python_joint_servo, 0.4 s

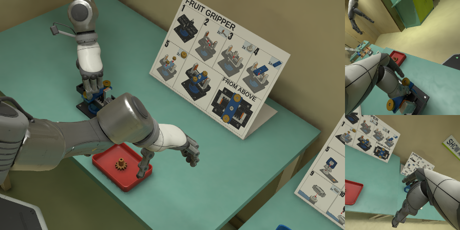R joints -9 113 -26 134 32 -30 82, 471 -456 257, 0 0 -100, 100 0 0, 104, tips 9 -10 133, 25 112 135, 7 113 135, -11 113 131. L joints 88 38 -124 103 -41 8 112, 449 -6 106, 0 1 -100, 13 99 1, 16, tips 15 -28 134, 16 -74 136, 7 -47 80, -11 -43 71. Torso joints 821. Base. Camera 93 -1075 1132, 38 60 -70, 89 -45 9
right.servo_j([-0.154, 1.973, -0.452, 2.339, 0.554, -0.516, 1.426])
right.gripper.move(0.104)
right.move_thumb(0.009, -0.010, 0.133)
right.move_index(0.025, 0.112, 0.135)
right.move_middle(0.007, 0.113, 0.135)
right.move_ring(-0.011, 0.113, 0.131)
left.servo_j([1.534, 0.663, -2.156, 1.804, -0.712, 0.145, 1.955])
left.gripper.move(0.016)
left.move_thumb(0.015, -0.028, 0.134)
left.move_index(0.016, -0.074, 0.136)
left.move_middle(0.007, -0.047, 0.080)
left.move_ring(-0.011, -0.043, 0.071)
torso.move(0.821)
base.move(0.000, 0.000, 0.000)

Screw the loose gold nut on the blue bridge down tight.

right.servo_j([-0.157, 1.961, -0.444, 2.342, 0.559, -0.530, 1.415])
left.servo_j([1.683, 0.545, -2.426, 2.101, -0.256, -0.641, 2.219])
torso.move(0.822)
base.move(0.000, 0.000, 0.001)
